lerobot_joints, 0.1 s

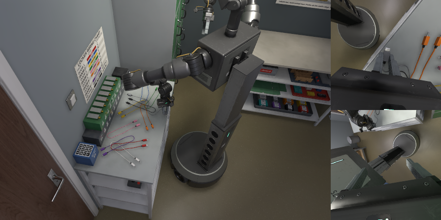R joints -38 141 52 134 -26 43 156, 317 -140 480, -34 44 -83, 59 -59 -55, 110. L joints 60 42 -116 128 -71 -38 -31, 217 296 48, -15 8 -98, 44 90 0, 16. Torso joints 929. Base. Camera -506 1050 1348, 44 -46 -77, -68 -73 5
{"right_j1.pos": -38.3, "right_j2.pos": 141.3, "right_j3.pos": 51.5, "right_j4.pos": 134.1, "right_j5.pos": -25.8, "right_j6.pos": 43.1, "right_j7.pos": 155.7, "right_grip.pos": 100, "left_j1.pos": 59.6, "left_j2.pos": 42.2, "left_j3.pos": -116.2, "left_j4.pos": 128.0, "left_j5.pos": -71.0, "left_j6.pos": -37.6, "left_j7.pos": -31.3, "left_grip.pos": 14, "t1.pos": 928.5, "forward.pos": 0.0, "left.pos": 0.0, "turn_left.pos": 0.0}

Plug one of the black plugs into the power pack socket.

{"right_j1.pos": -38.3, "right_j2.pos": 141.3, "right_j3.pos": 51.5, "right_j4.pos": 134.0, "right_j5.pos": -25.9, "right_j6.pos": 43.1, "right_j7.pos": 155.6, "right_grip.pos": 100, "left_j1.pos": 56.7, "left_j2.pos": 48.6, "left_j3.pos": -116.8, "left_j4.pos": 126.4, "left_j5.pos": -67.0, "left_j6.pos": -41.6, "left_j7.pos": -51.2, "left_grip.pos": 0, "t1.pos": 928.6, "forward.pos": -0.1, "left.pos": 0.0, "turn_left.pos": 0.0}
